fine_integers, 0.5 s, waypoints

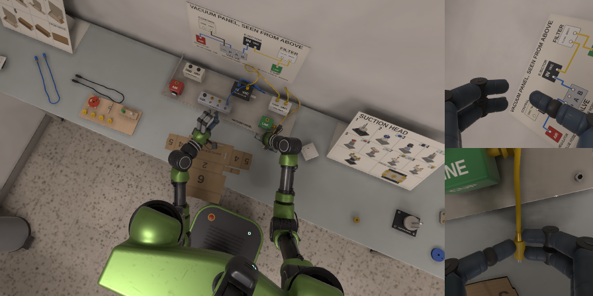R 577 8 16, 10 7 -99, -14 -99 -8, 6, tips 0 -12 127, 12 11 130, -12 12 130. L 534 250 323, 84 -16 51, 46 -29 -84, 23, tips 0 20 130, 12 -20 131, -12 -19 131. Base. Camera 170 72 1438, 21 8 -97, 38 -92 0
57698,757,1623,-30531,2187,-1508,601,0,-1155,12733,1151,1133,12974,-1152,1180,12979,53393,24977,32343,-8579,8411,-17596,2264,0,2040,12989,1152,-1953,13098,-1151,-1914,13056,0,0,0

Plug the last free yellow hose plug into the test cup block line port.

62383,-1942,7715,-26816,-363,-10094,0,0,-410,12307,1152,625,12734,-1151,522,12655,53373,24958,32341,-8569,8418,-17604,2289,0,2107,13007,1152,-1992,13111,-1152,-1952,13040,-2,7,3
